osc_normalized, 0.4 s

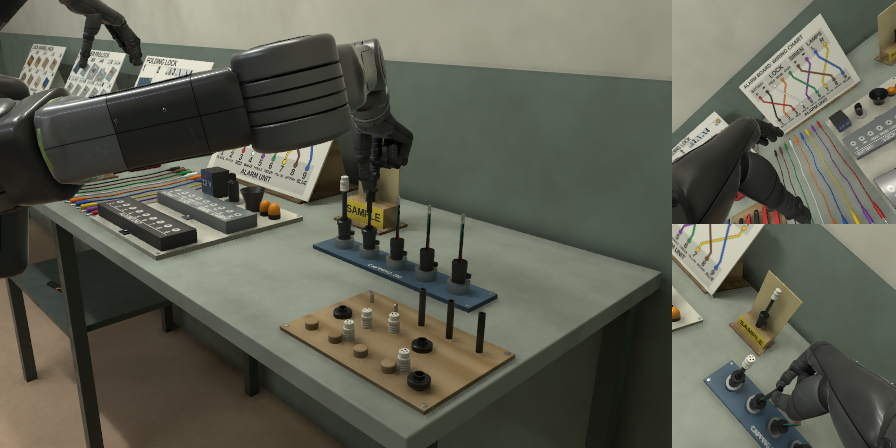R 588 -251 938, 0 9 -100, 96 29 3, 0, tips 16 36 124, 16 55 126, 7 44 66, -10 42 59, -21 41 53. L 439 362 1104, 0 0 -100, -100 0 0, 96, tips 15 12 123, 21 -106 124, 4 -106 125, -13 -107 122, -28 -104 102. Base. Camera -113 -926 1197, 64 70 -32, 74 -68 0

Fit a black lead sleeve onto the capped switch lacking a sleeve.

[0.000, 0.001, -0.105, 0.000, 0.000, 0.000, 1.00, 0.000, 0.000, 0.000, 0.000, 0.000, 0.000, 0.000, 0.000, 0.000, 0.000, 0.000, 0.000, 0.000, 0.000, 0.000, 0.000, 0.000, 0.000, 0.000, 0.000, 0.000, -1.00, 0.000, 0.000, 0.000, 0.000, 0.000, 0.000, 0.000, 0.000, 0.000, 0.000, 0.000, 0.000, 0.000, 0.000, 0.000, 0.000, 0.000, 0.000]
